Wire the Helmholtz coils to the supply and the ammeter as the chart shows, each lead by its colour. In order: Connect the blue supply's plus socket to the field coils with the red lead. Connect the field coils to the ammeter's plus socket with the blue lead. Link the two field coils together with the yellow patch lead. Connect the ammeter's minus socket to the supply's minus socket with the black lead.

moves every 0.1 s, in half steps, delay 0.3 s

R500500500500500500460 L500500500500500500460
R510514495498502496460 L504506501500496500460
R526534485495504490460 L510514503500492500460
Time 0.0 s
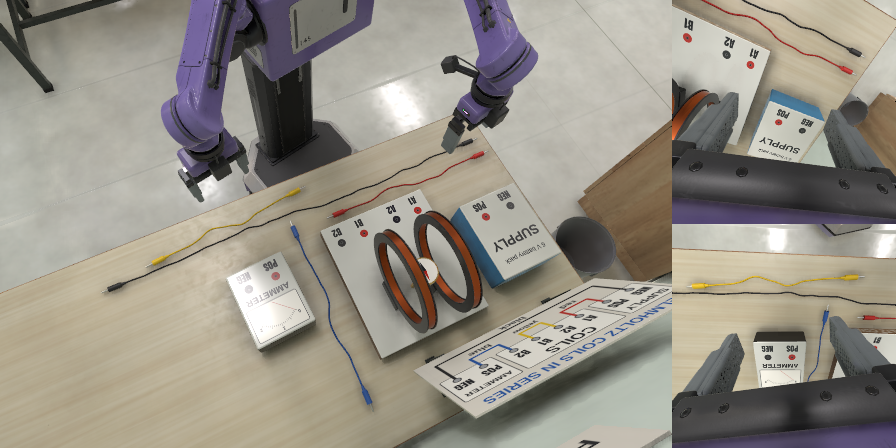C568 R447703354500600500579500561094e461623433 L570696380500600500579500562094e557648462

R548562475490506484464 L520526504498486499474
R568586466485508477500 L529534506500480497500
R582602460481510473500 L534540506500476497500
R589610458479512469500e490508444 L536544507500474497500
R592612457478514468500 L537546506500472497500
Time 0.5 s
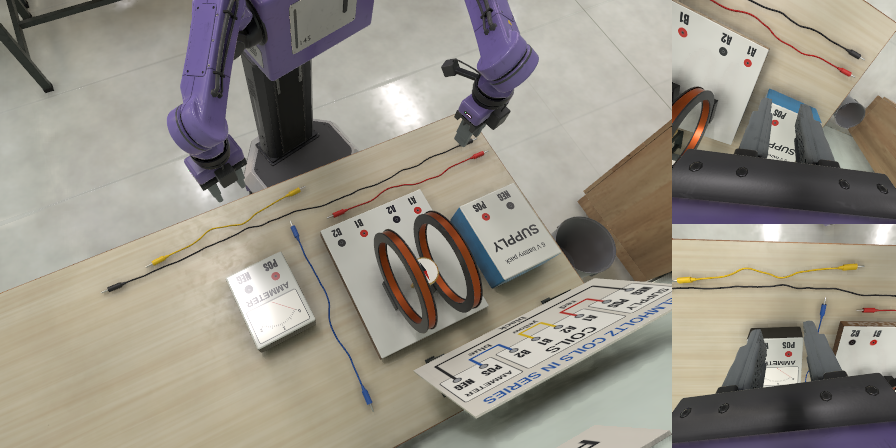C568 R451709352506600497580497560029e460623431 L572698380500600500576500565028e558648463

R596610459477516465500 L542548507500470497500
R602598464477520465500 L543552508500468497500
R606584472479524463500 L546554511498466496500
R604558484479530463500 L546556513498466496500
R599530498482534463500 L547554516498466496500
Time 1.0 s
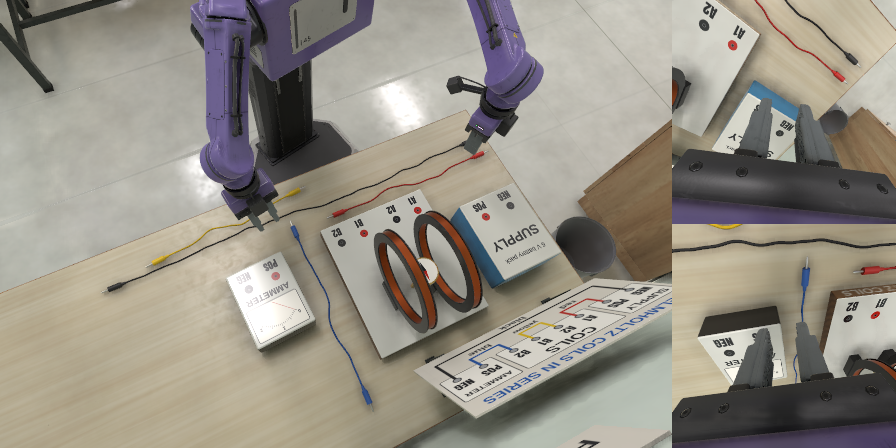C568 R470731343526595482583488554028e458625419 L580707381502600500562498579028e560648463

R593498514486538467500 L544552519498468496500
R589470529490540468500 L541550522498468496500
R584448538493540471500e366534469 L540548524498468496500
R580434542496542470500e386536476 L540548524500470497500
R571432540497538473500e426528484 L536542520500474497500
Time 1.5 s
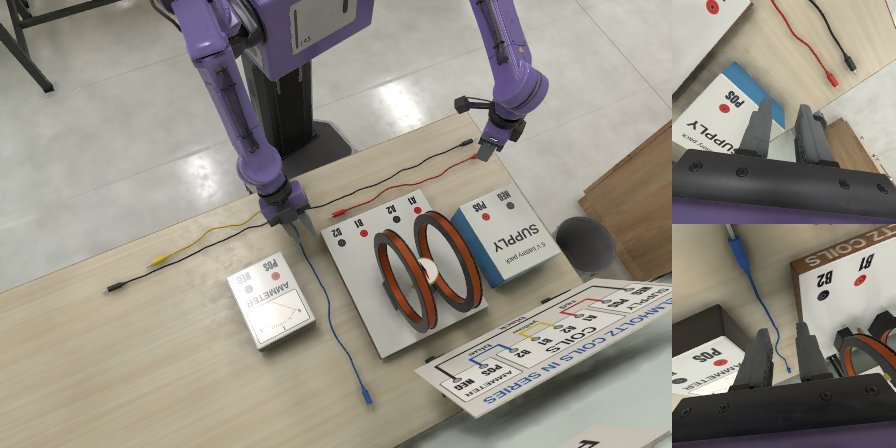C568 R490740341541583463589472537028e441629406 L589719384505600500542498591028e562650463

R559438535498534477500e461516493 L531538516500478497500
R542456525499524483500e483506496 L524526512498484499500
R522474514
L505506504
hold
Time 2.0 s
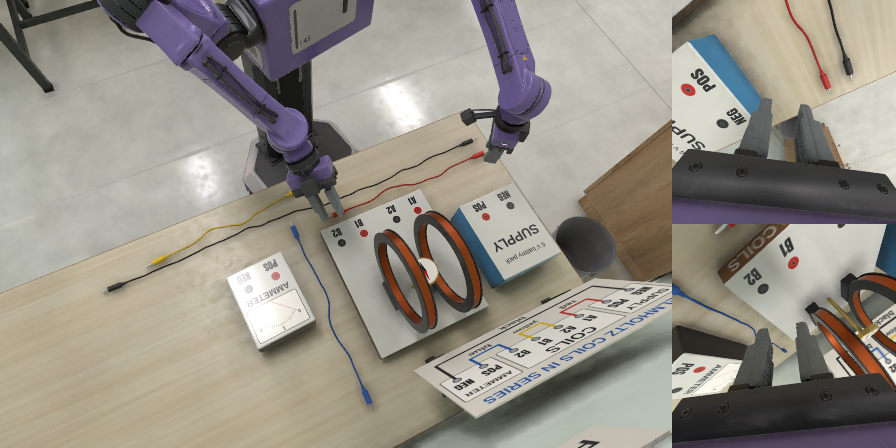C568 R505728349544574449589457514028e421634402 L596728388507600501523498597028e564651464

R500500500
hold
B498500501
B489500504
B476500508
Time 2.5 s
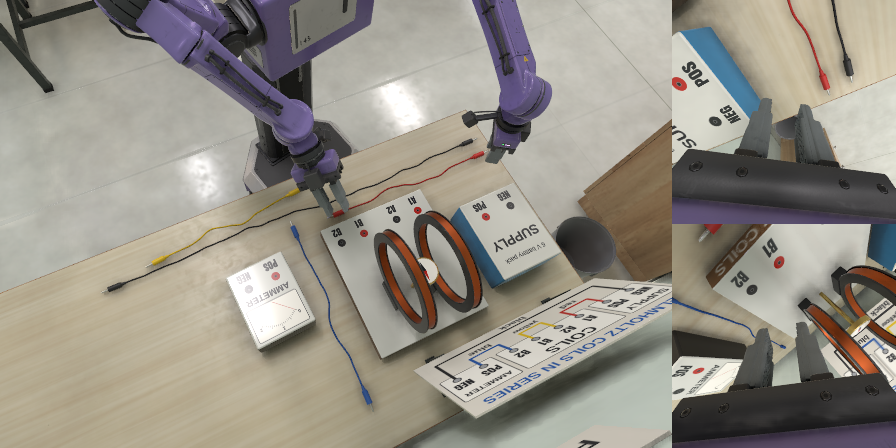C568 R506726350544573447588454511028e421634402 L597729389507600501521498598028e565651464

B466500511
B467500511
B479500508
hold
hold
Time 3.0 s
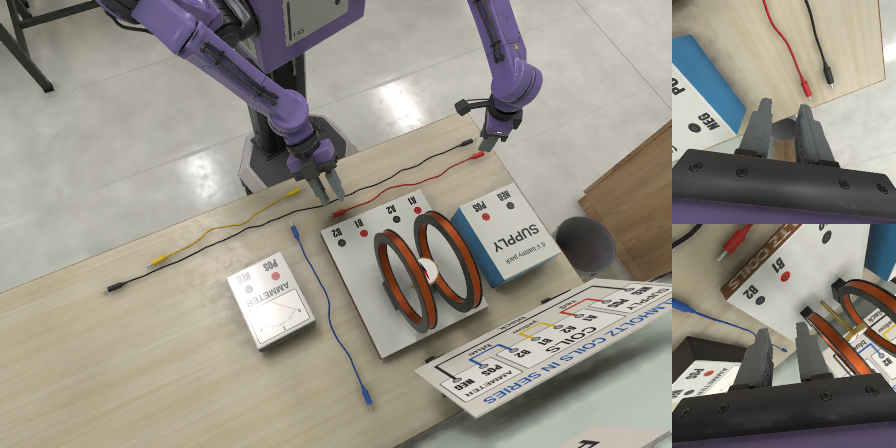C568 R503727359545573449588454513028e417634407 L593729400506600501519498598028e560651472

hold
hold
hold
hold
hold
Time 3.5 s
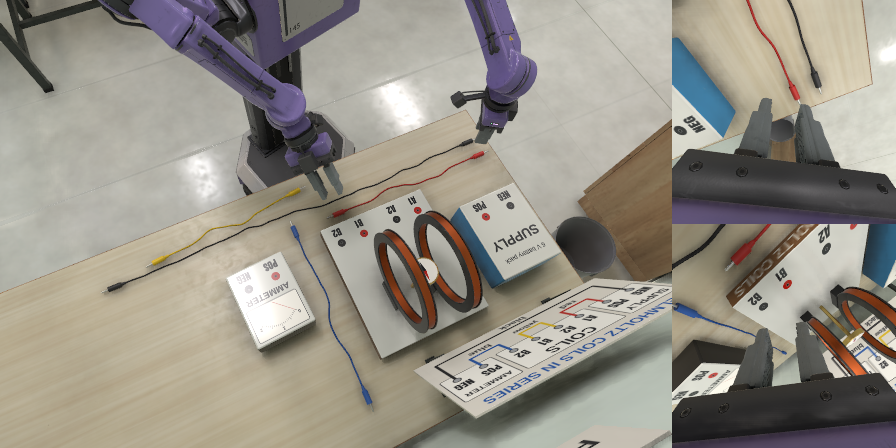C568 R503727361546573449588454513028e415634411 L593730402506600501518498598028e557651477

hold
hold
hold
hold
hold
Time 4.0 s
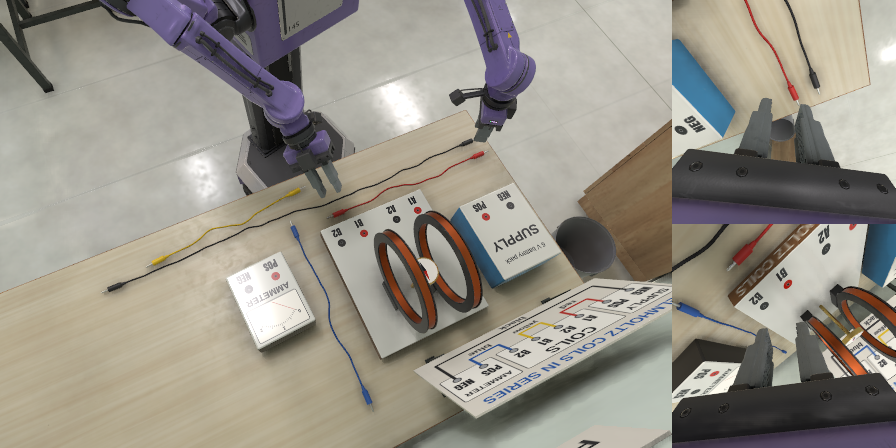C568 R503727361546573449588454513028e415634411 L592729403506600501518498598028e557650477

hold
R508508499503508497500 L506514502500496500500
R516516503504518495500 L512524508501490498500
R522522505510528495500 L515530510501484498500
R523524504515536497500 L516530509500478497500
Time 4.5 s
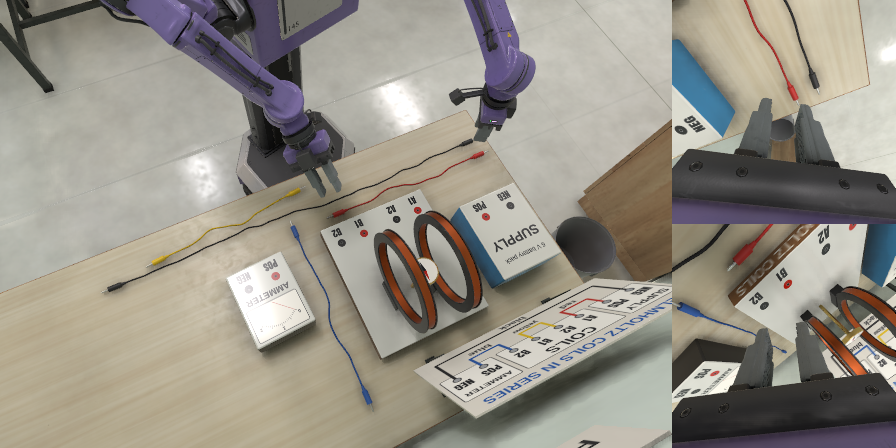C568 R502726362546573449588454513028e415634411 L592729403507600501518498598028e557650477

R520522504520540498500 L513524506500476497500
R515520507523542501500 L510518503500476497500
R509518508524542502500 L507512504500476497500
R506514508525542505500 L507508504498478499500
R506512508525542505500 L507506504498478499500
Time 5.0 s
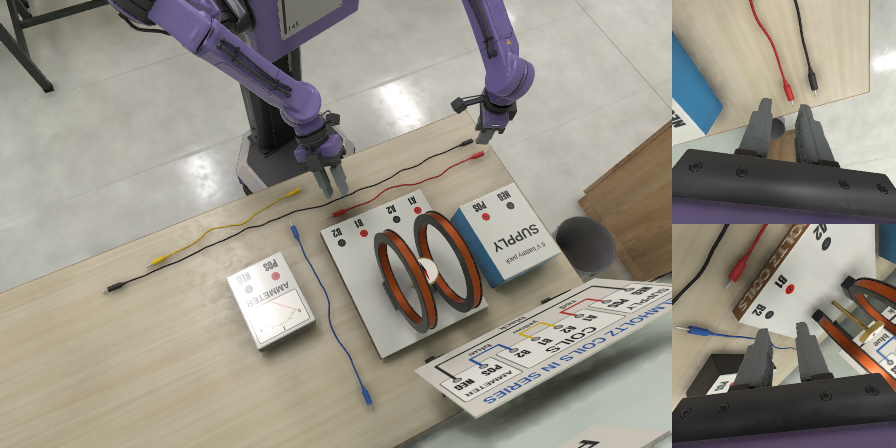C568 R506731362536577447587452490028e422635407 L595734405508600502505498600028e557652476

R508510509527542505500 L509506502500478497500
R508510509527542505500 L509506502500476497500
R506510508527540505500 L507506501500476497500
R505512510527540505500 L507504501500476497500
R505512510527540505500 L506504502500478497500
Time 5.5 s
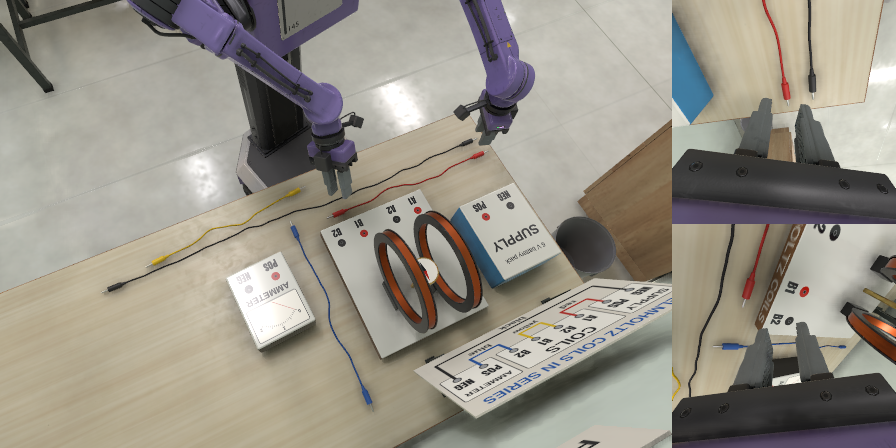C568 R508733364518586453580459457028e431635405 L596736405509600503489498599028e556653475

R507514511527540505500 L506506502498478499500
R507516511527540505500 L507510504498478499500
R507520511527540505500 L509516502500478497500
R506528508526540507500 L509524502500478497500
R505546504525538505500 L507542504501480498500
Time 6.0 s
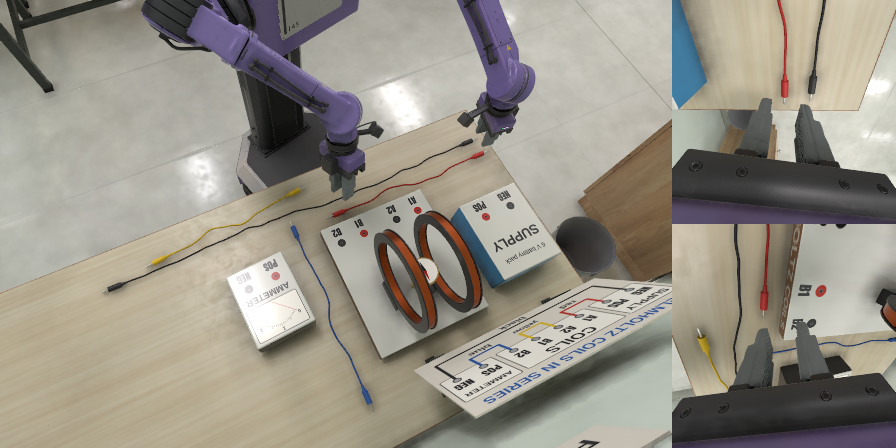C568 R509736365503594467565473429028e437639401 L598737406510599504473499596028e555654474

R503564500520532504500 L510560506500482500500
R498574496513522503500 L510572506500488500500
R497570495e525532480 L510568506
R497548495e518520489 L507548504
Re508508497
